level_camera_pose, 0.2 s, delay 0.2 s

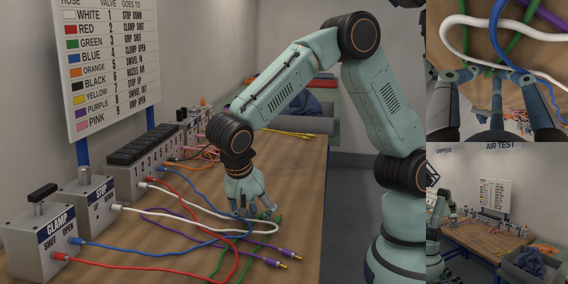R 91 444 831, 24 89 38, -80 -3 59, 20, tips 0 -34 147, 9 6 146, -8 5 147. Base. Camera 461, 0 30 95, 100 1 0
R523611458524589538420497559020t500500500i500500500m500500500 B500500500

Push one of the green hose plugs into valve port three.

R523611457521592532421497561022i505499503
